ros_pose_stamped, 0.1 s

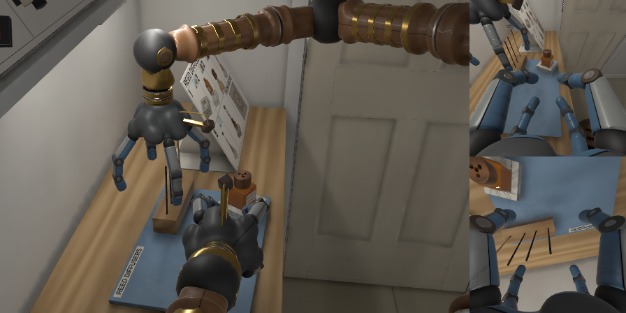R 709 -199 161, 0 0 -100, 73 68 0, 166, tips 0 -93 179, 92 0 179, 0 92 179, -92 0 179. L 503 -59 186, 21 -89 -41, -62 -44 65, 60, tips 0 40 179, 40 0 179, 0 -40 179, -40 0 179. Camera 269 619 787, 27 -80 -53, -94 -33 2
right_pose: {position: {x: 0.7089, y: -0.1987, z: 0.1614}, orientation: {x: -0.399, y: -0.917, z: 0.000, w: 0.002}}
right_gripper: {position: 0.1657}
right_thumb: {thumb_x: 0.0000, thumb_y: -0.0933, thumb_z: 0.1792}
right_index: {index_x: 0.0919, index_y: 0.0000, index_z: 0.1791}
right_middle: {middle_x: -0.0001, middle_y: 0.0920, middle_z: 0.1792}
right_ring: {ring_x: -0.0919, ring_y: 0.0000, ring_z: 0.1791}
left_pose: {position: {x: 0.5027, y: -0.0588, z: 0.1857}, orientation: {x: 0.807, y: -0.231, z: 0.264, w: 0.476}}
left_gripper: {position: 0.0603}
left_thumb: {thumb_x: 0.0000, thumb_y: 0.0397, thumb_z: 0.1787}
left_index: {index_x: 0.0396, index_y: 0.0001, index_z: 0.1786}
left_middle: {middle_x: -0.0003, middle_y: -0.0403, middle_z: 0.1791}
left_ring: {ring_x: -0.0397, ring_y: 0.0000, ring_z: 0.1791}

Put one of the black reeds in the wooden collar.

right_pose: {position: {x: 0.7088, y: -0.1993, z: 0.1646}, orientation: {x: -0.377, y: -0.926, z: 0.001, w: 0.002}}
right_gripper: {position: 0.1519}
right_thumb: {thumb_x: 0.0000, thumb_y: -0.0884, thumb_z: 0.1792}
right_index: {index_x: 0.0809, index_y: 0.0000, index_z: 0.1791}
right_middle: {middle_x: -0.0001, middle_y: 0.0811, middle_z: 0.1792}
right_ring: {ring_x: -0.0809, ring_y: 0.0000, ring_z: 0.1791}
left_pose: {position: {x: 0.5028, y: -0.0586, z: 0.1857}, orientation: {x: 0.807, y: -0.231, z: 0.263, w: 0.475}}
left_gripper: {position: 0.0602}
left_index: {index_x: 0.0394, index_y: 0.0000, index_z: 0.1786}
left_middle: {middle_x: -0.0005, middle_y: -0.0400, middle_z: 0.1791}
left_ring: {ring_x: -0.0396, ring_y: 0.0000, ring_z: 0.1792}
